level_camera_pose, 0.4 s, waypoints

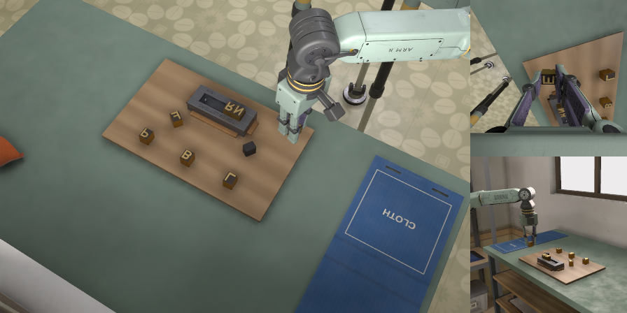R 126 833 529, 0 100 0, -74 0 -68, 23. Camera 926, 1 88 48, 100 -1 0
R532708382500600500426500432023

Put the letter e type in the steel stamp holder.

R502706399500600500441500419019
